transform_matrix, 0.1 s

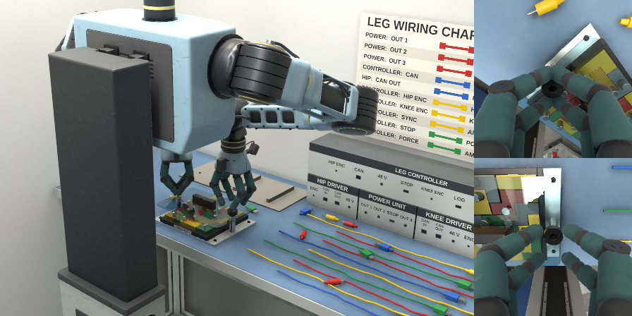R 283 7 93, 0 1 -100, 0 -100 -1, 20, tips 19 -18 131, 19 18 131, -19 18 131, -19 -18 131. L 283 195 73, 0 -1 -100, 71 -70 1, 0, tips 19 3 130, 19 -6 131, -19 -5 130, -19 4 130. Base. Camera -854 -944 787, 72 59 -37, 64 -77 1
right matrix: 1.000 -0.001 0.000 0.283 -0.001 -1.000 0.007 0.007 0.000 -0.007 -1.000 0.093; gripper: 0.020; thumb: 0.019 -0.018 0.131; index: 0.019 0.018 0.131; middle: -0.019 0.018 0.131; ring: -0.019 -0.018 0.131
left matrix: 0.700 0.714 0.003 0.283 0.714 -0.700 -0.006 0.195 -0.002 0.006 -1.000 0.073; gripper: 0.000; thumb: 0.019 0.003 0.130; index: 0.019 -0.006 0.131; middle: -0.019 -0.005 0.130; ring: -0.019 0.004 0.130
base: 0.000 0.000 0.000

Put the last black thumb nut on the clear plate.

right index: 0.019 0.018 0.132; middle: -0.019 0.017 0.131; ring: -0.019 -0.017 0.131
left matrix: 0.823 0.567 0.000 0.283 0.567 -0.823 -0.007 0.195 -0.004 0.006 -1.000 0.068; thumb: 0.018 -0.022 0.113; index: 0.019 0.030 0.101; middle: -0.019 0.031 0.101; ring: -0.019 -0.031 0.101
